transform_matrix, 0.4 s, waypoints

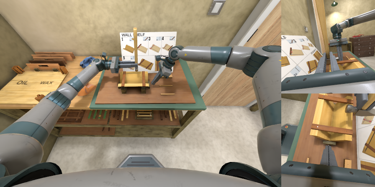R 654 -94 51, 0 41 -91, 100 1 0, 1. L 727 32 160, 5 -100 0, -100 -5 0, 15. Base. Head 0 52. Camera 133 0 597, 61 0 -79, 0 -100 0
right matrix: -0.005 1.000 -0.005 0.654 0.911 0.007 0.411 -0.094 0.411 -0.002 -0.911 0.051; gripper: 0.001
left matrix: 0.005 -0.999 0.047 0.727 -0.002 -0.047 -0.999 0.032 1.000 0.004 -0.003 0.160; gripper: 0.015
base: 0.000 0.000 0.000
head: -0.001 0.908

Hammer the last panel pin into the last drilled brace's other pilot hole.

right matrix: 0.098 0.994 0.054 0.657 0.902 -0.111 0.417 -0.090 0.420 0.008 -0.907 0.148; gripper: 0.003
left matrix: 0.003 -0.999 0.047 0.727 -0.001 -0.047 -0.999 0.032 1.000 0.003 -0.001 0.161; gripper: 0.000
